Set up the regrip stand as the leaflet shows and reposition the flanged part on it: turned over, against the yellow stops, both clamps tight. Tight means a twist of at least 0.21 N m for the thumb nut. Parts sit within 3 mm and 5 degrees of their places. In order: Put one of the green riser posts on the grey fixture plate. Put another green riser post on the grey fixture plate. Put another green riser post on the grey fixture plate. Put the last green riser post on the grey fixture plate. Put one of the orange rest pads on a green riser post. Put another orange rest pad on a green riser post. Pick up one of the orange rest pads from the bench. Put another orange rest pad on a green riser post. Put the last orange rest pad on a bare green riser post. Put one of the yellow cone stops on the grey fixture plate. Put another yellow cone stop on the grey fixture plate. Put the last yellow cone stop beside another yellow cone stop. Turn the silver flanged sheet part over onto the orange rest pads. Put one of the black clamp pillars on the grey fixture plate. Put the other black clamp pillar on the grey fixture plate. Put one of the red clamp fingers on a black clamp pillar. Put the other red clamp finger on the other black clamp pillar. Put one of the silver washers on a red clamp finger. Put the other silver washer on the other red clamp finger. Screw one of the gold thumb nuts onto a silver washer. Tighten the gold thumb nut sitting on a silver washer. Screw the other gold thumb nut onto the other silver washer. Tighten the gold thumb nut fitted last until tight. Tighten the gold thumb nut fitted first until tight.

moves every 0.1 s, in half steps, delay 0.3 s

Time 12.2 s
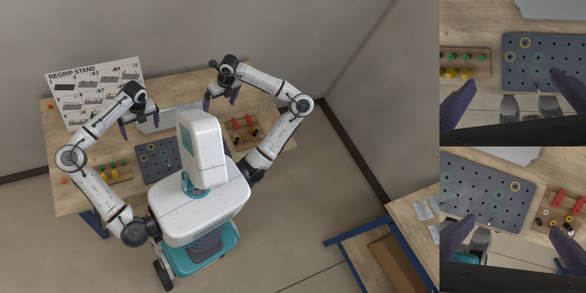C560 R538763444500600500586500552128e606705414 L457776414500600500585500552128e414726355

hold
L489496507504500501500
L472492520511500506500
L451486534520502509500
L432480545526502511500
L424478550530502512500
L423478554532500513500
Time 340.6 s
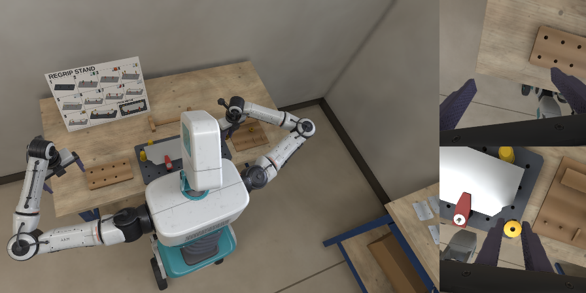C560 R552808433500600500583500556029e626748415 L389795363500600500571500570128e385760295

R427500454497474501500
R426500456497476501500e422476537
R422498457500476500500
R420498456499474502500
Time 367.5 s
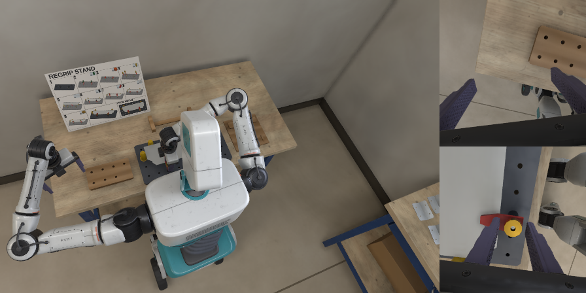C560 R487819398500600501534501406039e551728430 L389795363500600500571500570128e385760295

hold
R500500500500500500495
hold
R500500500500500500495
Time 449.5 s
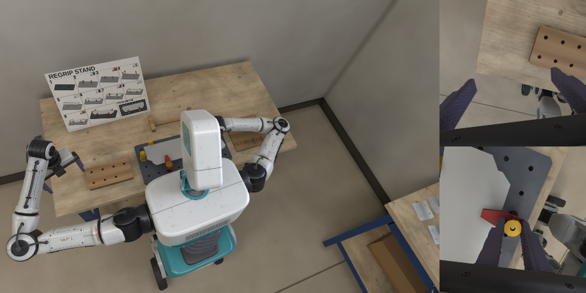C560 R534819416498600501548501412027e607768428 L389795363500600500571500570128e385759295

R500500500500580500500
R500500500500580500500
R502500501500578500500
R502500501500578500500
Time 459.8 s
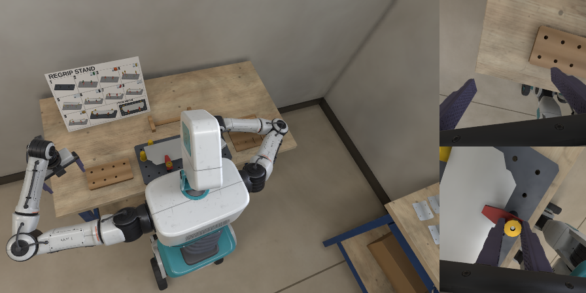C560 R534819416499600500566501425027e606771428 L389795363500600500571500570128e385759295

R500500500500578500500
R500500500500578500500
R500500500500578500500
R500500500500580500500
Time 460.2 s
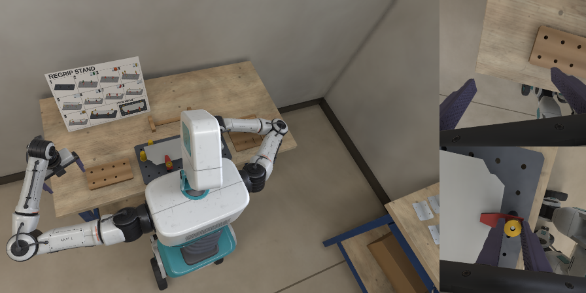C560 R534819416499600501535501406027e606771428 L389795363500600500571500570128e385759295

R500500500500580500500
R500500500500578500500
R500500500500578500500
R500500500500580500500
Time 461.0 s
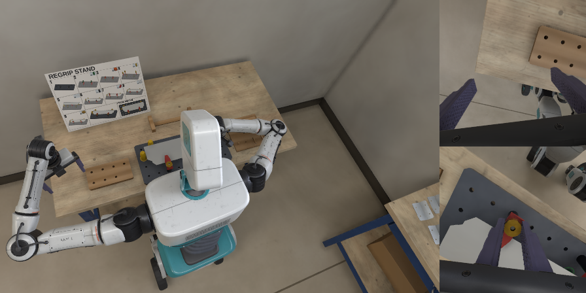C560 R534819416500600501425501434027e605773428 L389795363500600500571500570128e385759295

R500500500500580500500
R500500500500578500500
R500500500500578500500
R500500500500580500500
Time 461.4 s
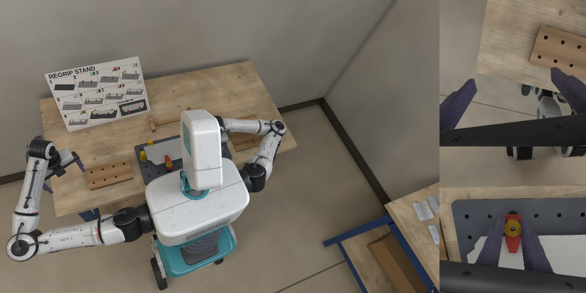C560 R534819416501600501401501488027e605774428 L389795363500600500571500570128e385759295

R500500500500580500500
R500500500500578500500
R500500500500566500500
R500500500500536500500
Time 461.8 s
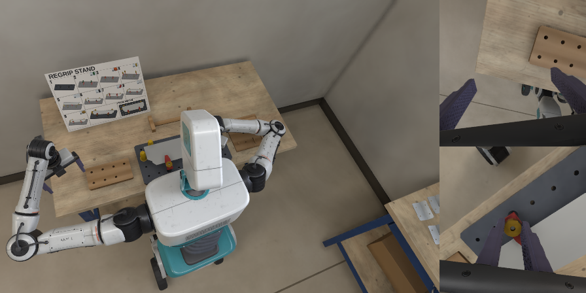C560 R534819416501600500411501546027e604774428 L389795363500600500571500570128e385759295

hold
hold
R500500500500500500518
hold
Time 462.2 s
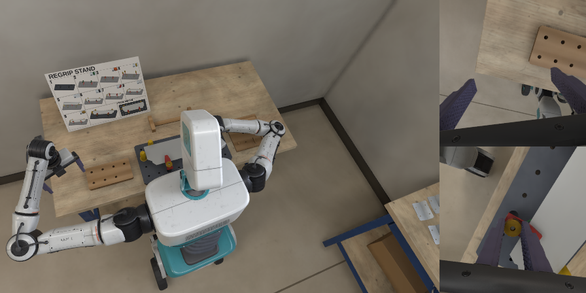C560 R534819416501600500434501575027e604775428 L389795363500600500571500570128e385759295

hold
hold
hold
hold
hold
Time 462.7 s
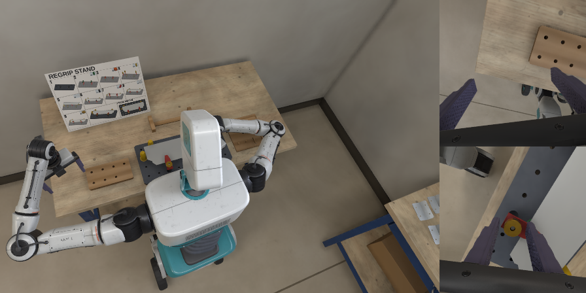C560 R534819416501600500434501575045e604775428 L389795363500600500571500570128e385759295

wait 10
R500500500500490500500
R500500500500466500500
R500500500500446500500
R500500500500440500500
R500500500500440500500
R500500500500440500500
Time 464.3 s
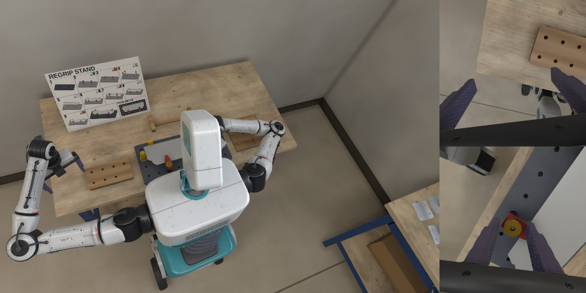C560 R534819416501600500426501567045e604775428 L389795363500600500571500570128e385759295

R500500500500438500500
R500500500500438500500
R500500500500440500500
R500500500502440501500
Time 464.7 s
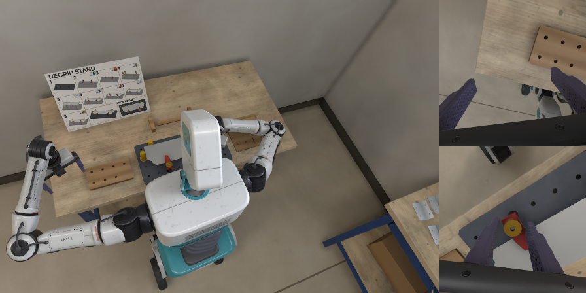C560 R534819416501600500404501528045e604775428 L389795363500600500571500570128e385759295

R500500500502438501500
R499500502500438500500
R501500503500440500500
R502500501500440500500
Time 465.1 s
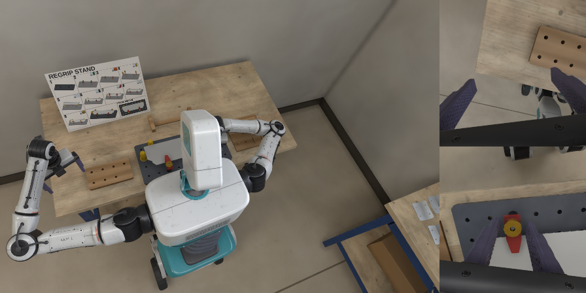C560 R534819416501600501402501482045e604774428 L389795363500600500571500570128e385759295

R500500500500438500500
R498500499500438500500
R500500500500440500500
R500500500500440500500
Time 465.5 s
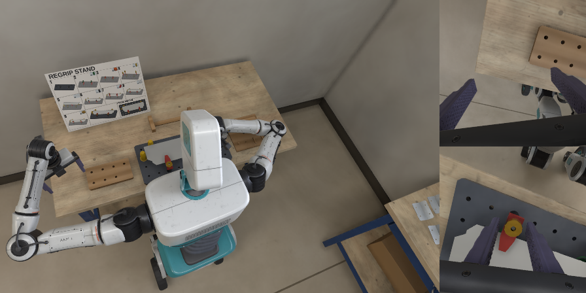C560 R534819417500600502420501439045e605774428 L389795363500600500571500570128e385759295

R500500500500440500500
R498500499500438500500
R498500499500438500500
R500500500500440500500
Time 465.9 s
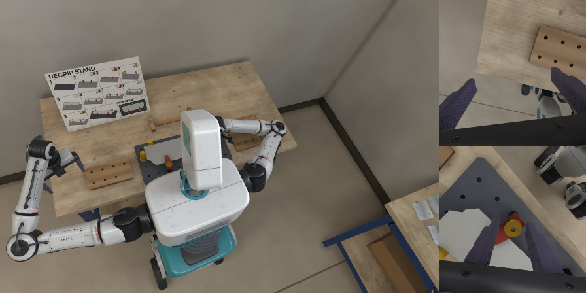C560 R534819417500600502451501413045e605774428 L389795363500600500571500570128e385759295

R500500500500440500500
R500500500500438500500
R500500500500438500500
R500500500500440500500
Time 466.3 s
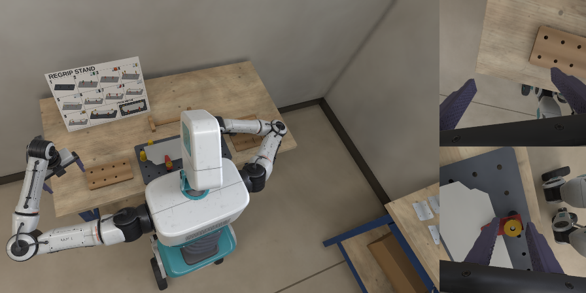C560 R534819416499600501501501400045e606774428 L389795363500600500571500570128e385759295

R500500500500440500500
R500500500500448500500
R500500500500472500500
hold
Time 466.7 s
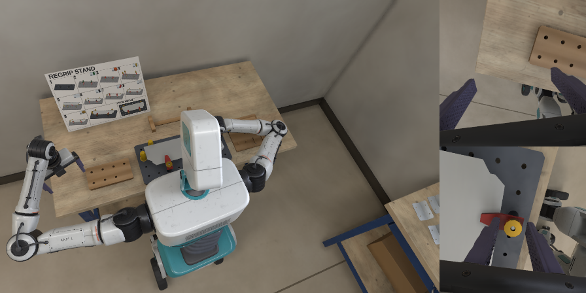C560 R534819416498600501546502411045e606773427 L389795363500600500571500570128e385759295

hold
hold
hold
hold
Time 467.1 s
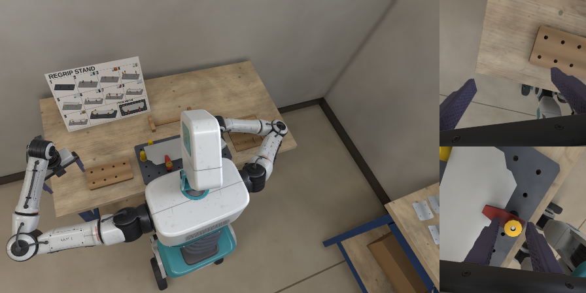C560 R534819416498600500566502425045e606773427 L389795363500600500571500570128e385759295

hold
R501500498500500500495
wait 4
R502500501500500500495
hold
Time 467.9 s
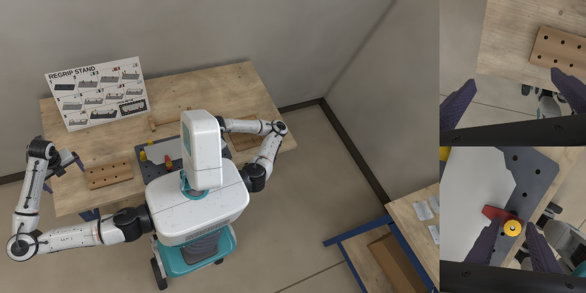C560 R534819416498600501566502425045e606773427 L389795363500600500571500570128e385759295

R500500500500500500495
hold
R500500500500500500495
hold
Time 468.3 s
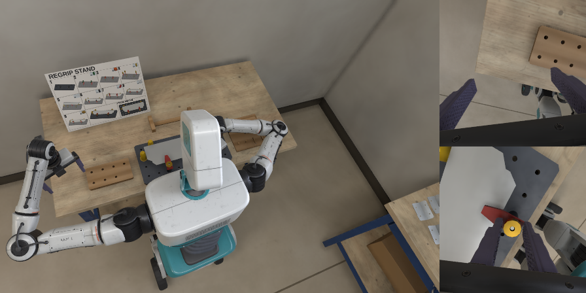C560 R534819416498600501566502425035e607773427 L389795363500600500571500570128e385759295

R500500500500500500495
hold
hold
hold
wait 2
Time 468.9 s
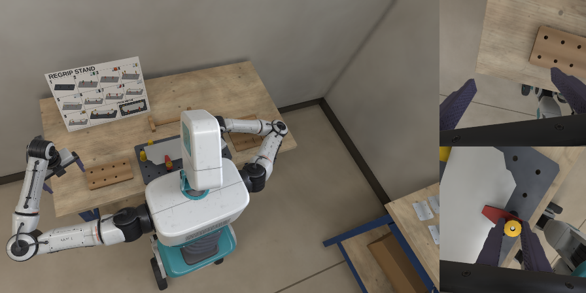C560 R534819416498600501566502424027e606773427 L389795363500600500571500570128e385759295

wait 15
R500500500500510500500
R500500500500532500500
R500500500500552500500
R500500500500560500500
R500500500500562500500
R500500500500562500500
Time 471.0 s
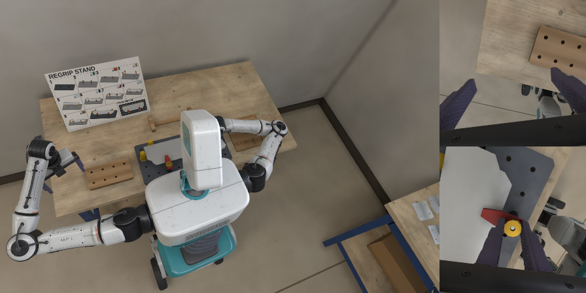C560 R534819416498600501552502415027e606773427 L389795363500600500571500570128e385759295

R500500500500562500500
R500500500500562500500
R500500500500560500500
R500500500500560500500
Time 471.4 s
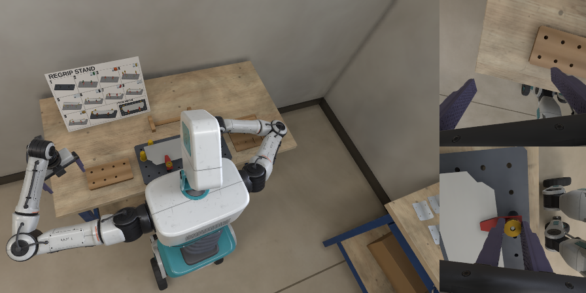C560 R534819416499600502508502400027e606774427 L389795363500600500571500570128e385759295

R500500500500562500500
R500500500500562500500
R500500500500552500500
R500500500500528500500
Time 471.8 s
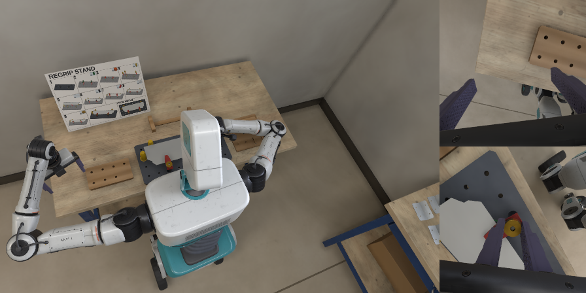C560 R534819416500600502463502407027e605775428 L389795363500600500571500570128e385759295

hold
hold
R500500500500500500518e499510497
hold
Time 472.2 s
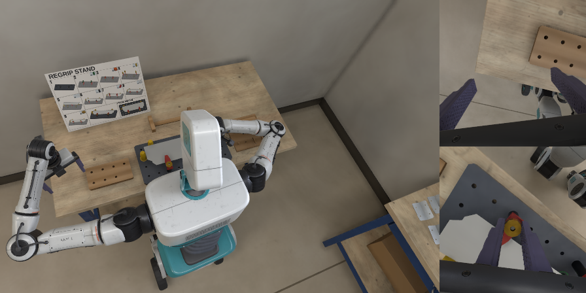C560 R534819416500600502437502422027e604775428 L389795363500600500571500570128e385759295

hold
hold
hold
hold
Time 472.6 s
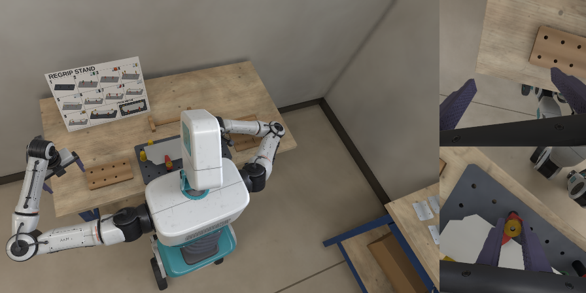C560 R534819416500600502437502422028e604776427 L389795363500600500571500570128e385758295

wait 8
R501498498497500501500
R501498498496500501500e506488502
hold
hold
hold
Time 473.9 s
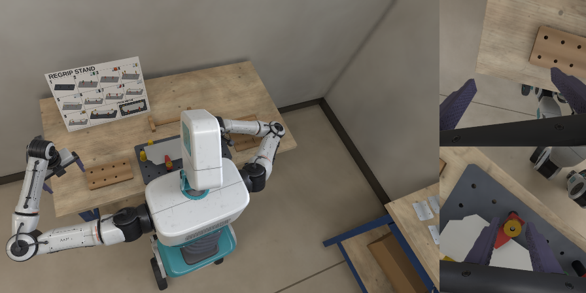C560 R534819416500600502437501422045e605776427 L389795363500600500571500570128e385758295

hold
R500500500500500500495
hold
hold
R500500500500500500495
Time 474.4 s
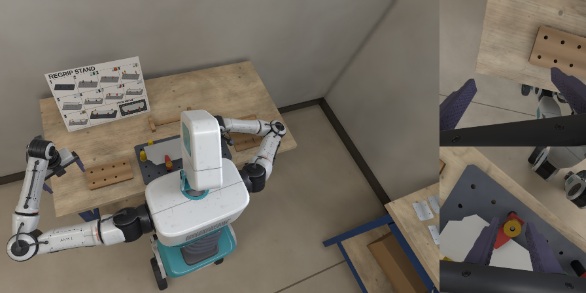C560 R534819416500600500437500422045e605775428 L389795363500600500571500570128e385759295

hold
R500500500500500500495
hold
R500500500500500500495
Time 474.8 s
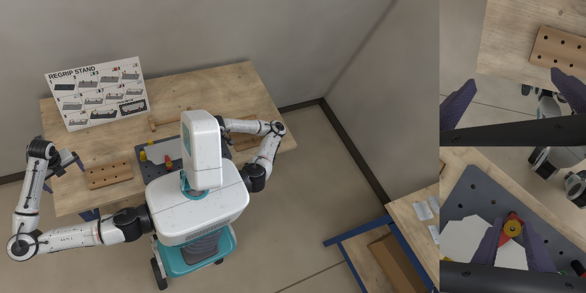C560 R534819416500600500437500422035e605775428 L389795363500600500571500570128e385759295

hold
R500500500500500500495
hold
hold
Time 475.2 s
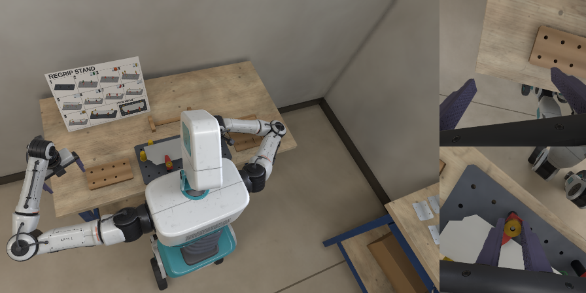C560 R534819416500600500437500422027e605775428 L389795363500600500571500570128e385759295

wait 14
R500500500500506500500
R500500500500518500500
R500500500500528500500
R500500500500532500500
R500500500500530500500
R500500500500530500500
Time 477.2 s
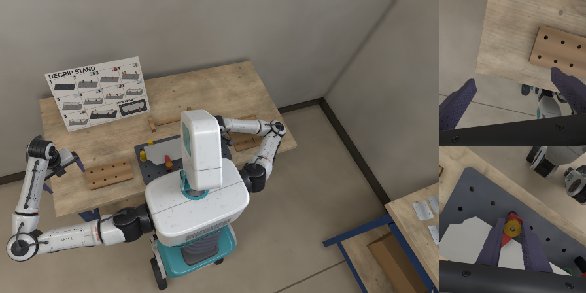C560 R534819416500600500430500428027e605775428 L389795363500600500571500570128e385759295

R500500500500530500500
R500500500500530500500
R500500500500530500500
R500500500500532500500
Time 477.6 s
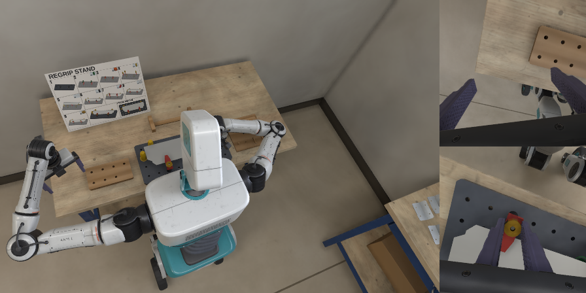C560 R534819416500600500415500447027e605775428 L389795363500600500571500570128e385759295

R500500500500532500500
R500500500500530500500
R500500500500530500500
R500500500500530500500
